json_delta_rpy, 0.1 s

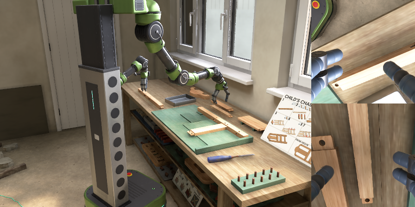R 717 -291 79, 0 0 -100, -91 42 0, 75, tips 0 -47 145, 12 45 147, -12 45 147. L 458 244 140, 0 1 -100, 83 56 0, 51, tips 0 34 145, 12 -34 147, -12 -33 146. Base. Camera -1061 -1422 774, 66 68 -32, 71 -71 -3

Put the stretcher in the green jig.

{"right": {"position": {"x": 0.1, "y": 0.1, "z": -4.5}, "grip": 0.41, "thumb": {"thumb_x": 0.0, "thumb_y": 4.3, "thumb_z": 0.0}, "index": {"index_x": 0.0, "index_y": -4.3, "index_z": 0.0}, "middle": {"middle_x": 0.0, "middle_y": -4.3, "middle_z": 0.0}}, "left": {"grip": 0.41}}
